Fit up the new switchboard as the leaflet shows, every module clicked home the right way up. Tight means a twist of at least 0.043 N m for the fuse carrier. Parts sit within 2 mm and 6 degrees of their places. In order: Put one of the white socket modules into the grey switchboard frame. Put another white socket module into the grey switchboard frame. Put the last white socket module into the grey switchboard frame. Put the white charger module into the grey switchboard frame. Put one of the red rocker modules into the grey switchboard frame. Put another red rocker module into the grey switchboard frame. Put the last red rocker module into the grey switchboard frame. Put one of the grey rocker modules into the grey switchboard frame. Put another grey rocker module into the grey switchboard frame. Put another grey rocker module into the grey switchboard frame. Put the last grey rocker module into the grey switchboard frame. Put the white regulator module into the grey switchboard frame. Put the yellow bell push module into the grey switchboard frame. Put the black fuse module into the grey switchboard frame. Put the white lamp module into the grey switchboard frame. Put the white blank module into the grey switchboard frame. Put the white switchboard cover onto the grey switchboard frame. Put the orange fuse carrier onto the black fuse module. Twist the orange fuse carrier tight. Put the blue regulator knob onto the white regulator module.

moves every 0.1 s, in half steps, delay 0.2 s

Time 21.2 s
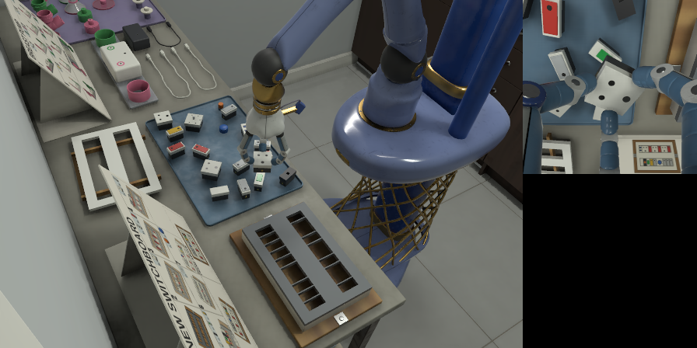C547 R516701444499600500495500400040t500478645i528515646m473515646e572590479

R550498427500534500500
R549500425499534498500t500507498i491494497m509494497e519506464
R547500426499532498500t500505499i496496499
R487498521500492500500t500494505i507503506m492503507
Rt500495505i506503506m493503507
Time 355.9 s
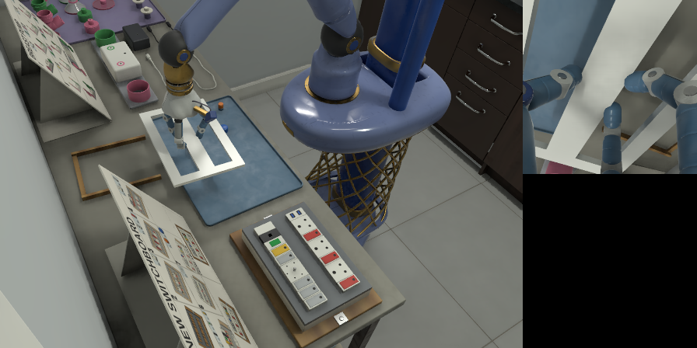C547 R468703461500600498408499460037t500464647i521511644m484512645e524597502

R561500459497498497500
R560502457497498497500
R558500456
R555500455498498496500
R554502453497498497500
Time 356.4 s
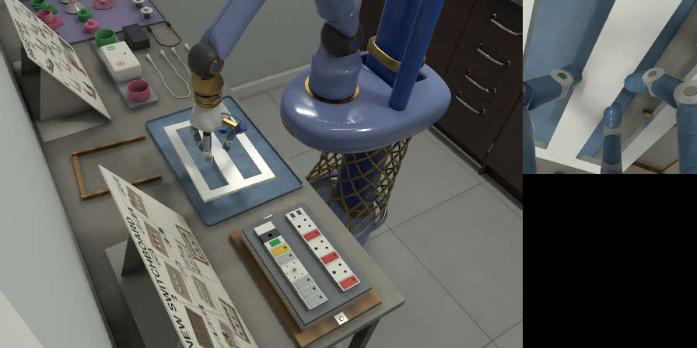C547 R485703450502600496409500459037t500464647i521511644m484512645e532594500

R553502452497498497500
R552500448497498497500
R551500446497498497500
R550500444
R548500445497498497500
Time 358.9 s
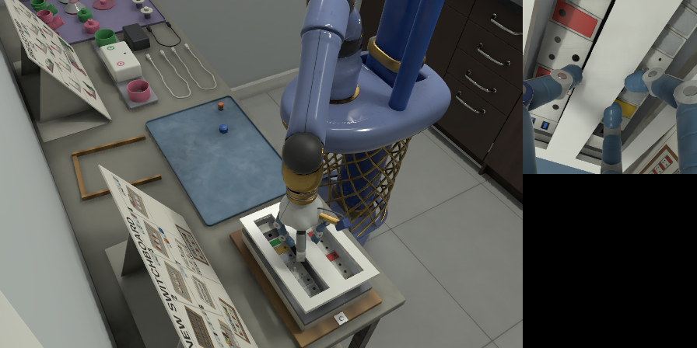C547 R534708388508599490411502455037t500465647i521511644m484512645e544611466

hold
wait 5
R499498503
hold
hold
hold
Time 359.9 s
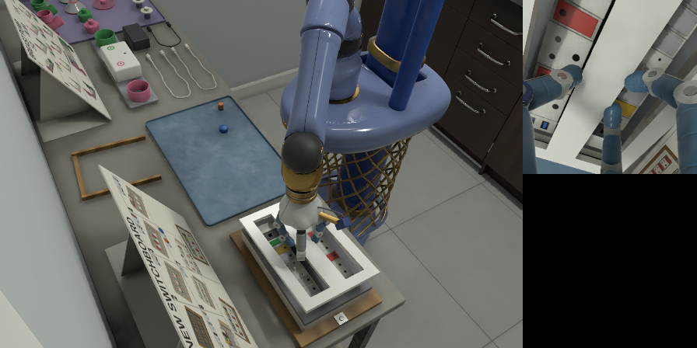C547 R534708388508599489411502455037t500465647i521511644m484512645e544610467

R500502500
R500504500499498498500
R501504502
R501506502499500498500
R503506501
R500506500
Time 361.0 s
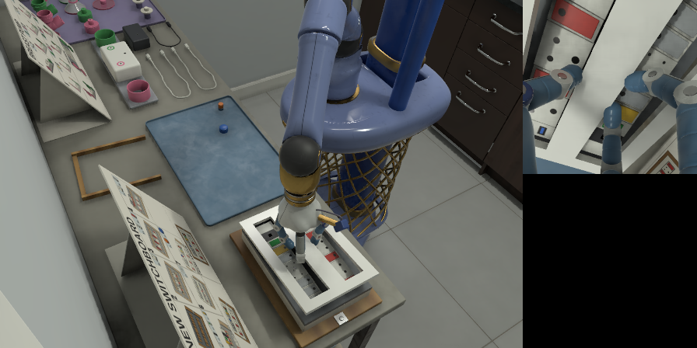C547 R534711388509599489411503454037t500465647i521511644m484512645e543611466

R500504500
R501504502498500501500
R501504502
R500504500
R500504500499500498500
R500504500
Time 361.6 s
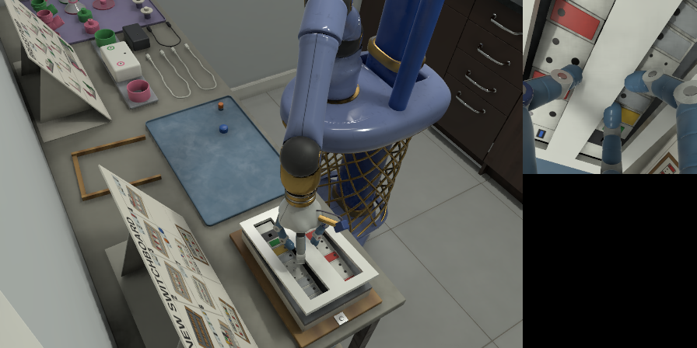C547 R534712388509599488411502454037t500465647i521511644m484512645e543611466

hold
hold
R499500498
R499502498
hold
hold
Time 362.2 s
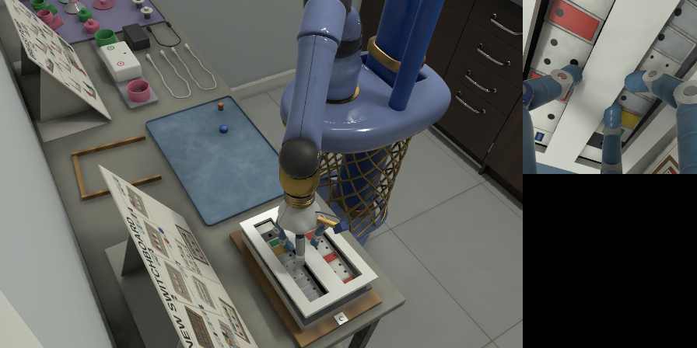C547 R534713388510599488411503454037t500465647i521511644m484512645e542612466

R502498499
hold
R502500499
hold
hold
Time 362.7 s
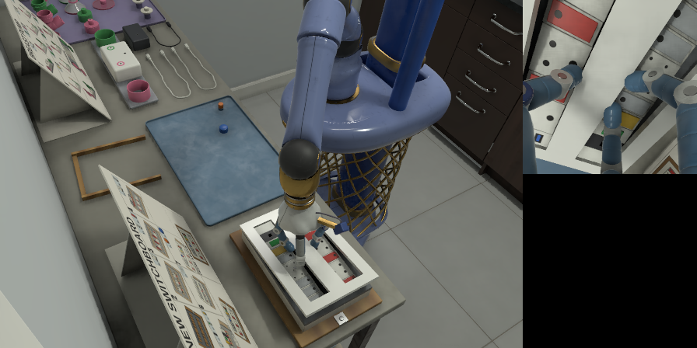C547 R534713388510599488411503454037t500465647i521511644m484512645e542612466

Rt500517494i499493498m504492497
Rt500506498i500498499m501496499
Rt500499500i501500500m499500500
Rt500499500i501500500m498500500
Rt500499500i502501500m497501500
Rt500499499i503501500m497501500
Rt500495500i508504501m491503501
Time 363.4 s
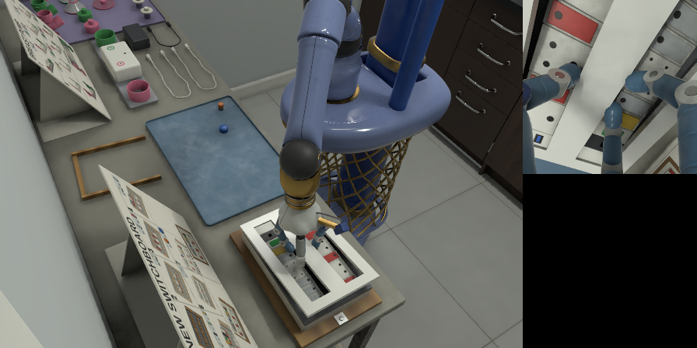C547 R534713388510599488411503454039t500462647i521512644m484513645e542612466

Rt500495500i509505502m483507502
Rt500498500i508505502m480507502
Rt500502500m480508502
Rt500504500i503502501m481507502
R498502501503500501500m483506502
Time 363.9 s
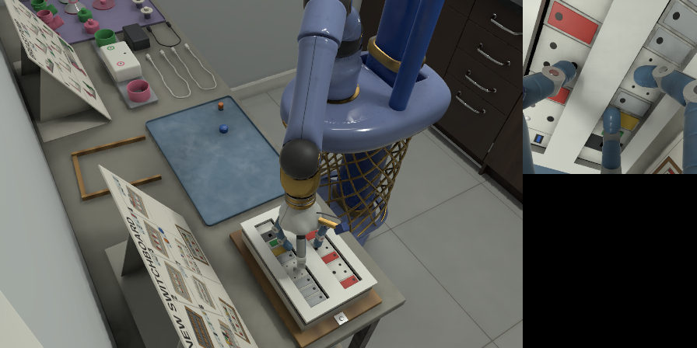C547 R534713387510599487411503454055t500457647i530517646m476516644e543612466

R498500501503500503500t500502500i501501500m484506502
R500496500507500506500
R501494502512500508500m491505502
R502492499513500510500m502500501
R500490500511500511500m509497500
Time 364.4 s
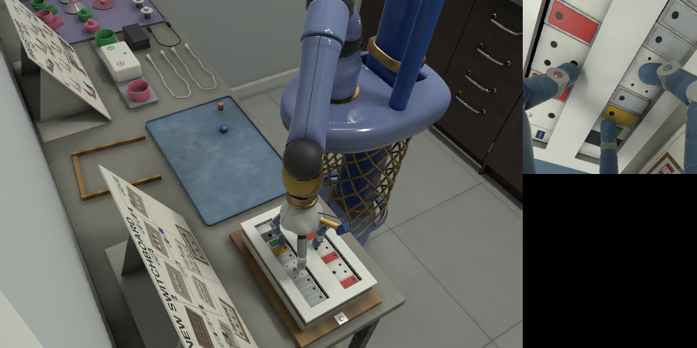C547 R534712388507599490411502454067t500461647i533518646m458522646e544612465

R500490500509500507500m511495500
R500494500506500504500
hold
hold
hold
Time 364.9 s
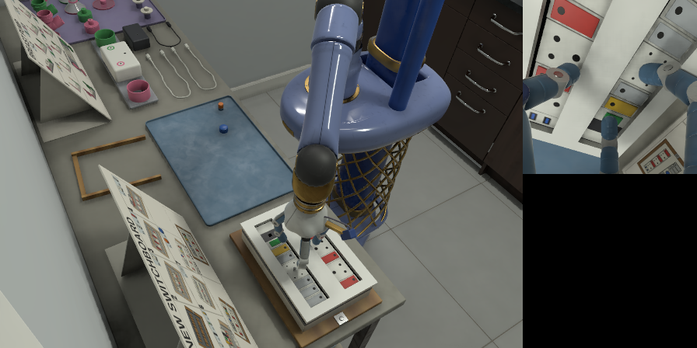C547 R534710388500600500411500454062t500461647i533519646m464520647e548615462

R504500500t500506499i496498500m506497499
R510500502t500508499i493497500m508496499
R512500504t500512500i490495500m511494499
R514502503t500511500i490494500m511494500
R512502502t500511500i490494500m510494500
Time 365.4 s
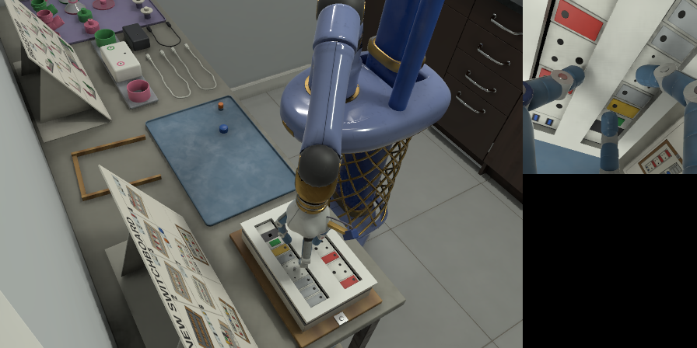C547 R536710388500600500411500454050t500467646i529517646m471516646e549614462

R509502501t500512500i490494500m510494500
Rt500508500m507496500
R501500502t500503499i495497498m505497498
R501500502t500501500i499499500m502499500
Rt500504500i496498500m504498500
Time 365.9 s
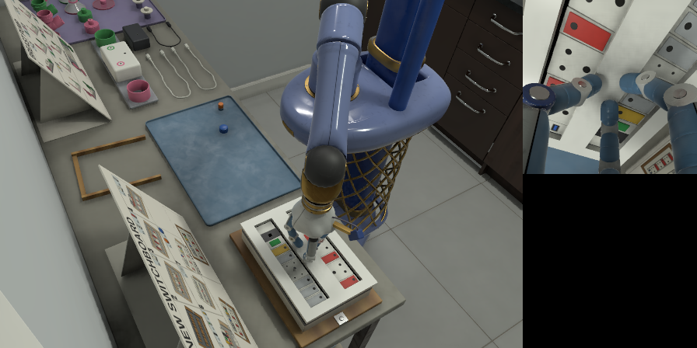C547 R538711388500600500411500454019t500483646i516509647m485509647e550614462

Rt500503501i498499501m503499501
Rt500504500i496498500m504498500
Rt500505500i496498500m504498500
Rt500505500i496498500m504497500
Rt500505500i496498500m504498500
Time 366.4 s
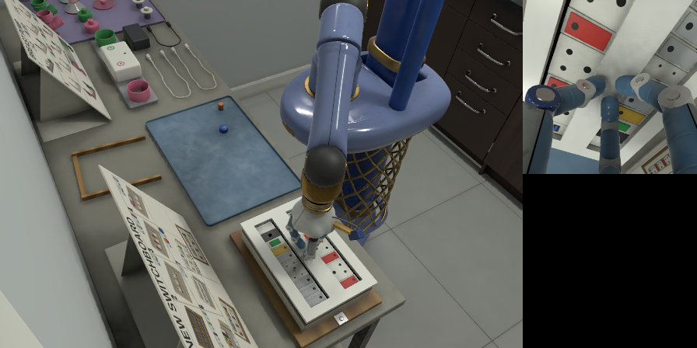C547 R538711388500600500411500454010t500487646i512507646m489506647e550614462

Rt500505500i496497500m504497500
Rt500505500i496497500m505497500
Ri496497500
Rt500504498i495497497m505497497
Rt500508496i490494495m510494494
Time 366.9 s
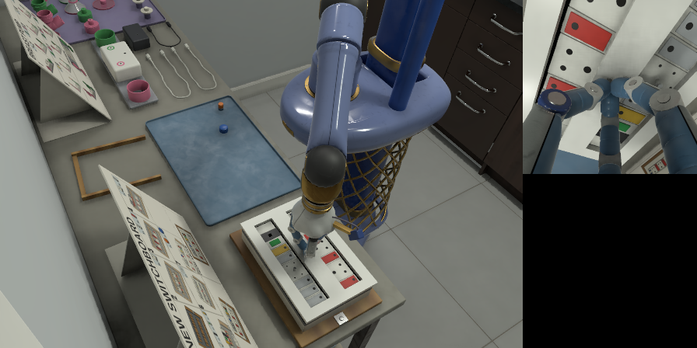C547 R538711388500600500411500454000t500493648i508505647m493504648e550614462

Rt500510495i489493493m512493493
Rt500511495i488493493m512493493
Rt500510495
R503500501
R503502501i489493493
R500502500
R500504500
R500504500
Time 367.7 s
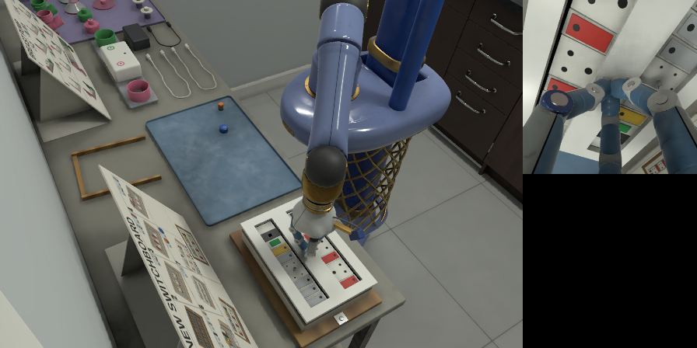C547 R538711388500600500411500454000t500494647i506504647m494504648e550614462

R500504500
hold
R500504500
R500506500
R500500500
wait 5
R498500501
hold
R498502501
hold
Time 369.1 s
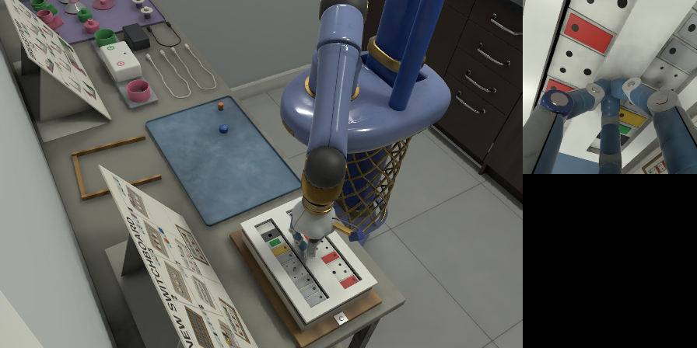C547 R538711388500600500411500454000t500494647i506504647m494504647e550614462

R500502500
hold
hold
R497504499
hold
Rm512493493
R497502499
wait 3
R497504499
hold
R497502499
R497502499
hold
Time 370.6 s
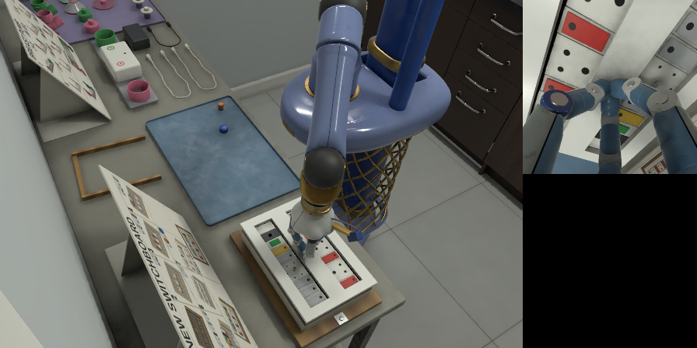C547 R538712388500600500411500454000t500494647i506504647m494504647e549614461

R497504499
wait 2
R498500501
R501498502
R509498507500496500500
R521496513500492500500
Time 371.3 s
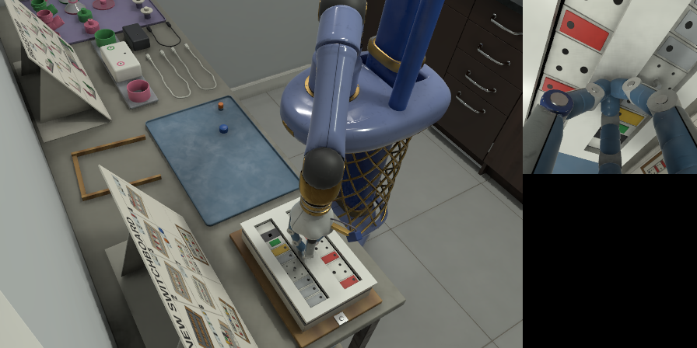C547 R537711388500600500411500454000t500494647i506504647m494504647e549614461

R527496517
R527496519
R524500516
R518504507
R509510505
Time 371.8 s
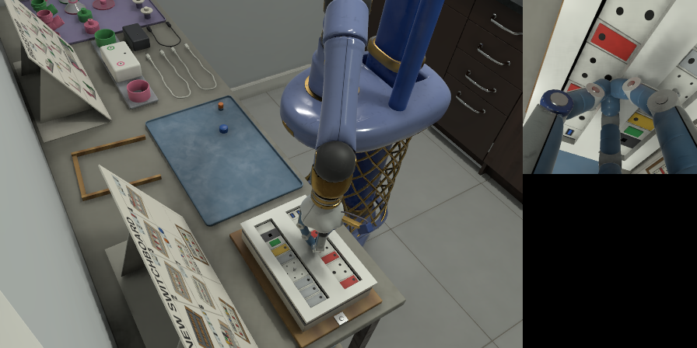C547 R543711392500600500413500451000t500494647i506504647m494504648e552611464

R502510504
R500508500
R499508498
hold
hold
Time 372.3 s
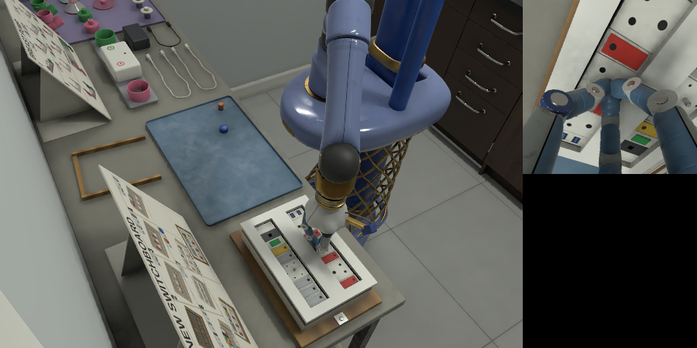C547 R545713393500600500413500451000t500494647i506504647m494504648e553610464

hold
R498500501
R497500499
R497500497
R497500497
R495500498
hold
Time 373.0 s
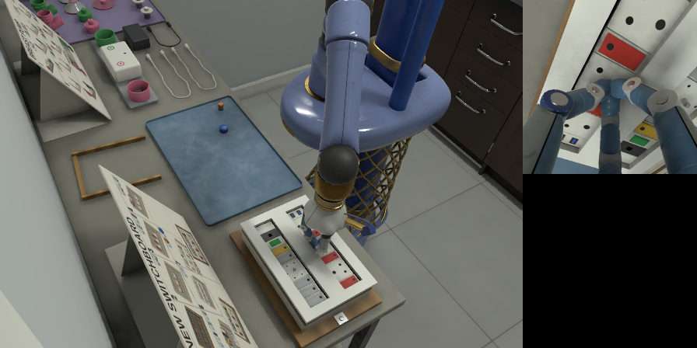C547 R545713392500600500413500451000t500494647i506504647m494504647e552611463

R497500499
R497500499
hold
hold
R499500498
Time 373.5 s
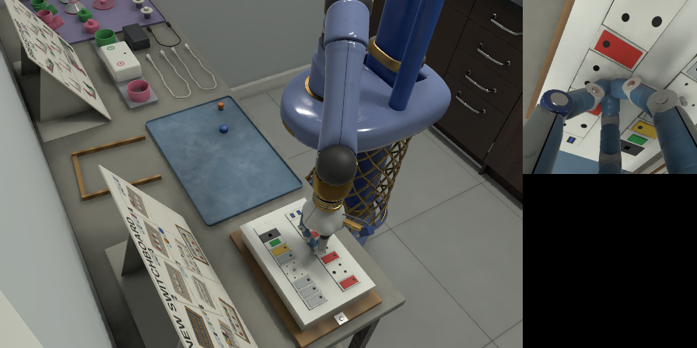C547 R544713392500600500413500451000t500494647i506504647m494504647e552611463

hold
R498500501
hold
hold
hold
R497496499
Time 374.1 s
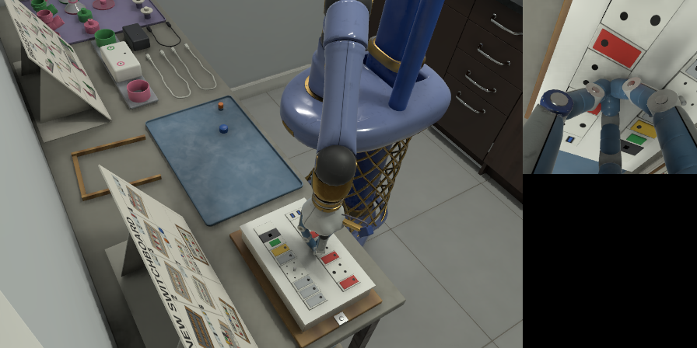C547 R543713392500600500413500451000t500494647i506504647m494504648e552611463

R494492496
R488490492
R482494488
R479498485
R479500487
R486502493
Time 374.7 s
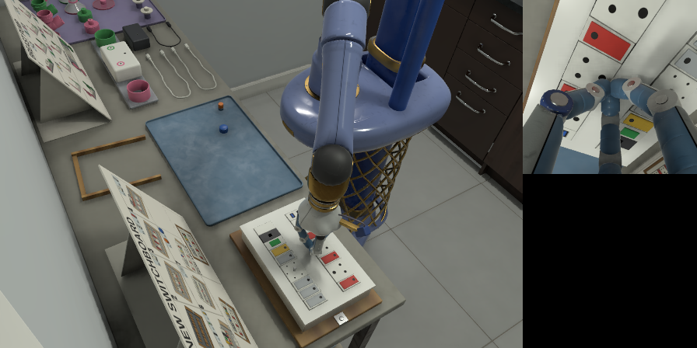C547 R541712390500600500413500451000t500494647i506504647m494504648e551612463

R492502497
R497502497
hold
hold
hold
